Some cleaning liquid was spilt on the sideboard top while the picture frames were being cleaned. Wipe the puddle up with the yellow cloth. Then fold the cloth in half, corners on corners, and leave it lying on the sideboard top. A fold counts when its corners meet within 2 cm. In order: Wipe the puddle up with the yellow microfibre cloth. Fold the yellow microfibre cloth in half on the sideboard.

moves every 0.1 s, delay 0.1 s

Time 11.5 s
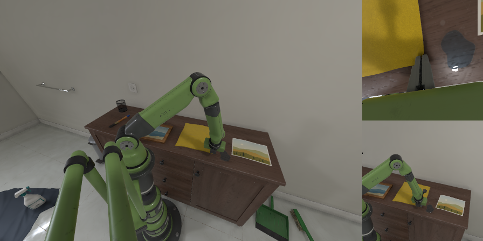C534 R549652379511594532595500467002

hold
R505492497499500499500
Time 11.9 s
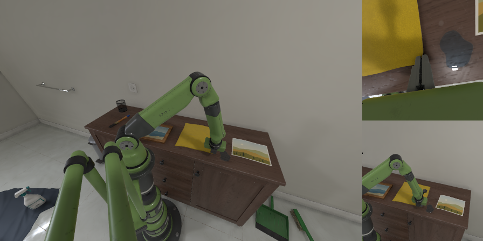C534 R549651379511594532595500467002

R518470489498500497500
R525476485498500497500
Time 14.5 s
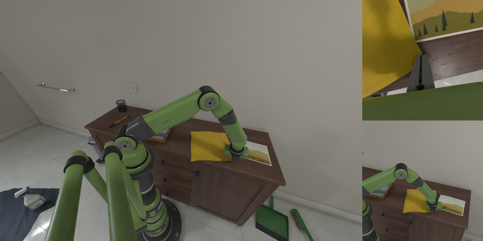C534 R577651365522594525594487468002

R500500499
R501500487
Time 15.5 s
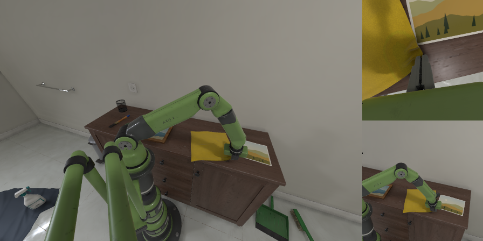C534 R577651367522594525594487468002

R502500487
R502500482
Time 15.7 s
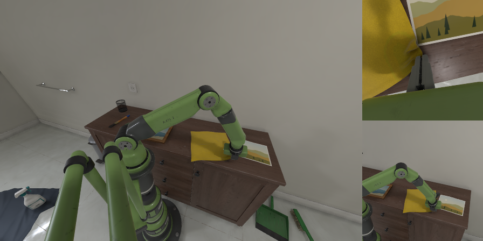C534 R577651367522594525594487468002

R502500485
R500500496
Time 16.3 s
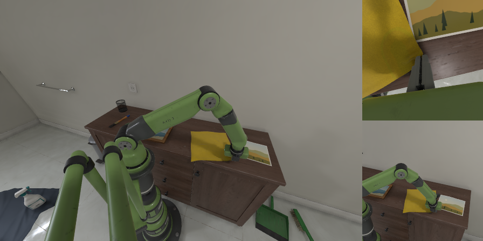C534 R577651365522594525594487468002

R500500499
R501500487
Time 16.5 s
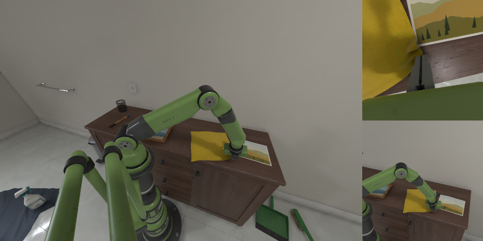C534 R577651367522594525594487468002

R502500481
R501500485
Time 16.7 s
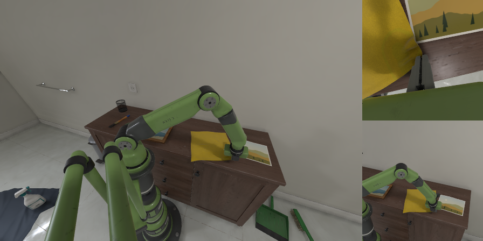C534 R577651365522594525594487468002

R501500495
R499500508
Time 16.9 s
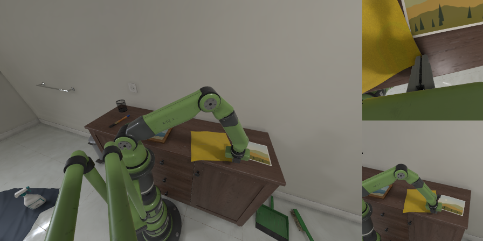C534 R578651362522594526594487468002

R499500517
R499501518
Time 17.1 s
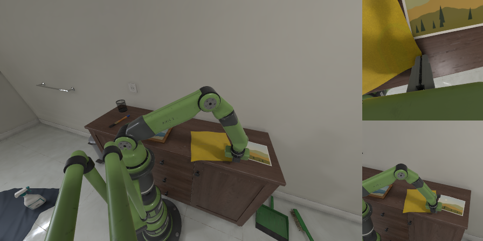C534 R577651364522594525594487468002

R499500511
R500500498
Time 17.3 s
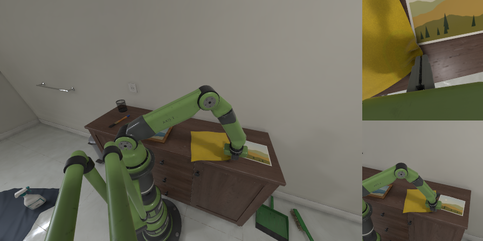C534 R577651367522594525594487468002

R501500487
R502500482
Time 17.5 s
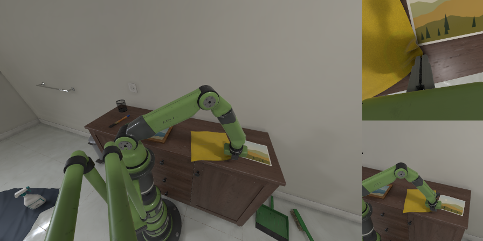C534 R577651366522594525594487468002

R500499484
R495490492
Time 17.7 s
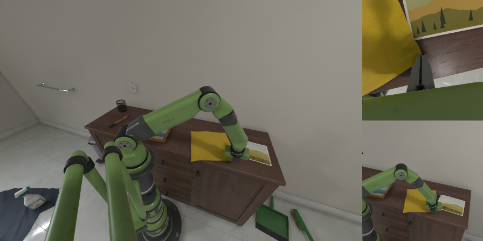C534 R578651363522594525594487468002

R488479499
R482469504
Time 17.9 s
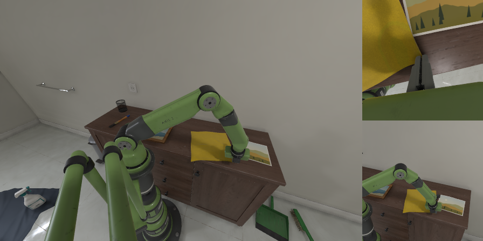C534 R576649361522594525594487468002

R478465505
R474464506500498501500
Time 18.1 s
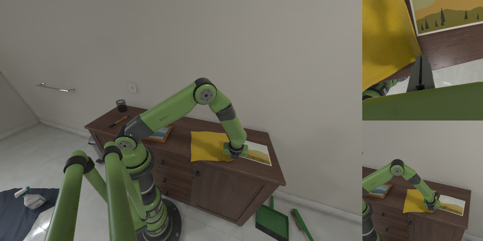C534 R573642362522594525594486468002

R471465507501497503500
R468467507501496505500
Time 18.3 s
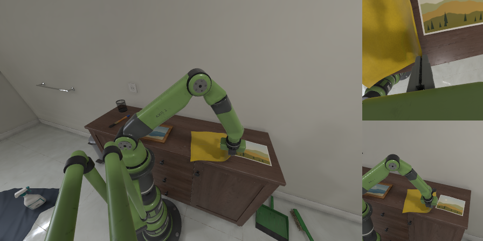C534 R567635364521594526594487469002

R465468506501495506500
R462468506500494507500
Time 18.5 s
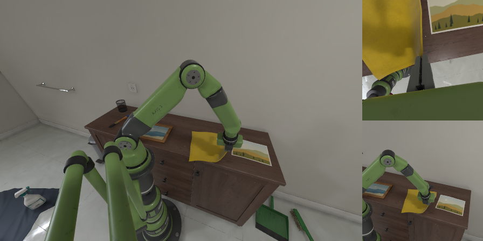C534 R561629365517595527595490472002

R463469506500495507500
R469474505501496506500
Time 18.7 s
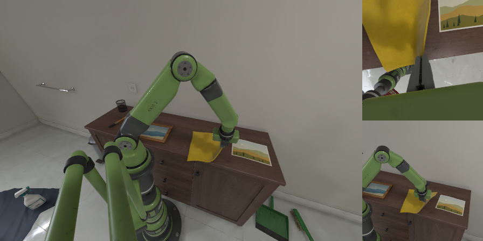C534 R553622366512595527597494475002

R475479504501496505500
R486488502
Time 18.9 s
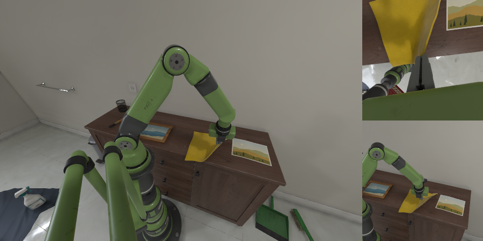C534 R548617367508596528597498477002

R494496501
hold
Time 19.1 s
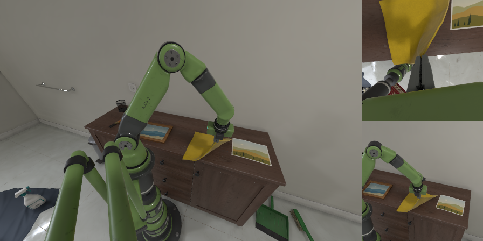C534 R545615367506596529598500479002

hold
hold
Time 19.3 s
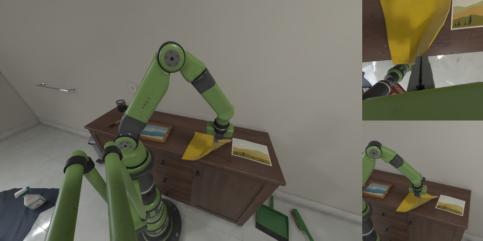C534 R545615367506596529598500479002

hold
hold
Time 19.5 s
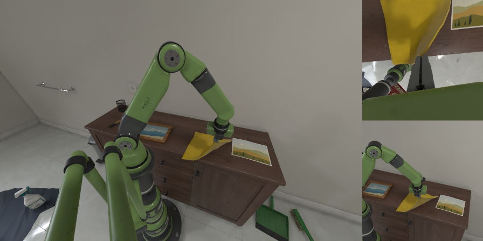C534 R545615367506596529598500479002

hold
hold
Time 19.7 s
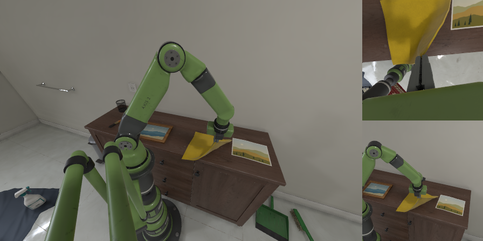C534 R545615367506596529598500479002

hold
hold
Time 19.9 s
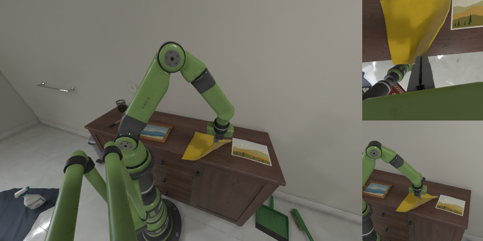C534 R545615367506596529598500479002

hold
hold
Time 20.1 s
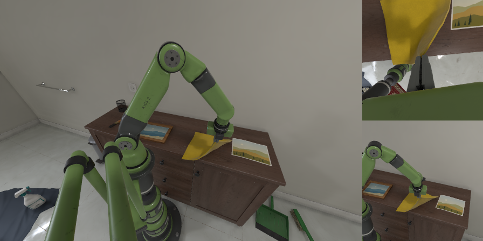C534 R545615367506596529598500479002

hold
hold
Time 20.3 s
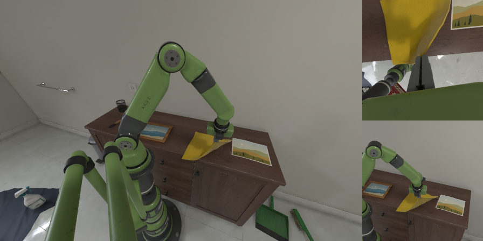C534 R545615367506596529598500479002

hold
hold
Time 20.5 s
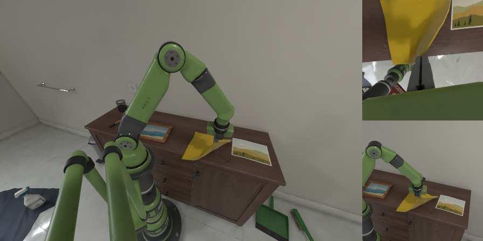C534 R545615367506596529598500479002

hold
hold
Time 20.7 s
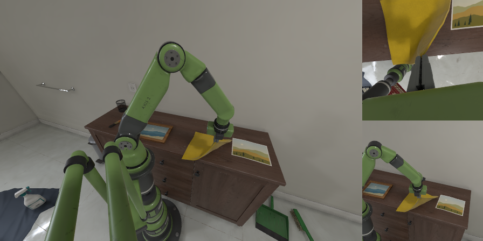C534 R545615367506596529598500479002

hold
hold
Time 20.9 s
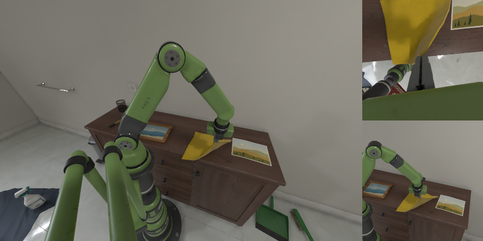C534 R545615367506596529598500479002

hold
R490504497500500502500
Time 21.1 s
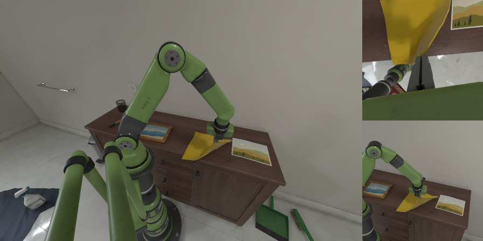C534 R545615367506596529598500479002

R479508494500501503500
R470512492499501504500
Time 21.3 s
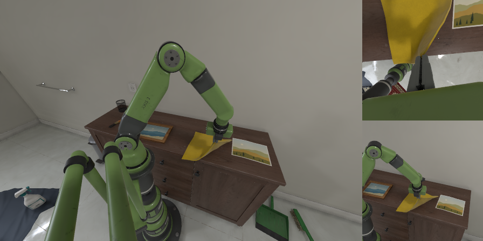C534 R544616367505596529598501479002

R466514492499501505500
R464515494499502507500
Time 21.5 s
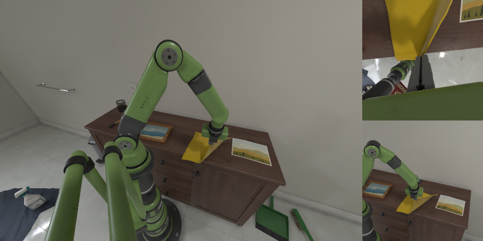C534 R538618365504596528598503478002

R463515497499503509500
R464516502499503511500
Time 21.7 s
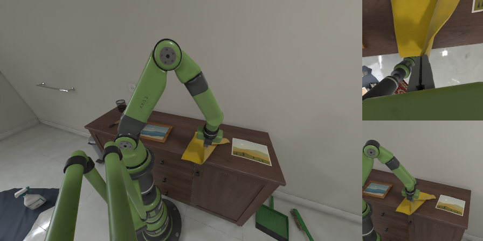C534 R529622364499596528597508476002

R465518506499503512500
R466521508499503511500
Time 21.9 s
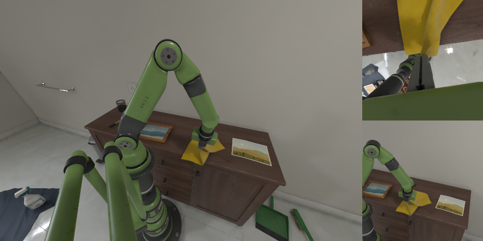C534 R524624364494596527596513475002

R469523508499503509500
R474524507500502506500
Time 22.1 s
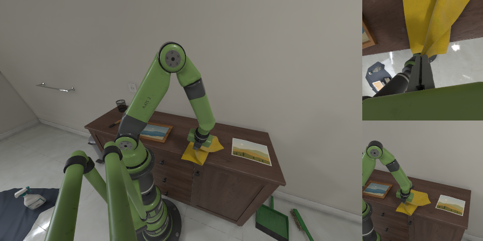C534 R517628366487596526594520472002

R479525505
R484523504500500501500
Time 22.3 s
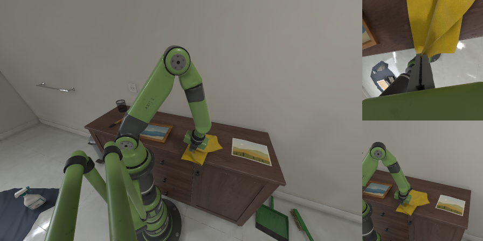C534 R511634367483595527592525471002

R488520503
R493512501
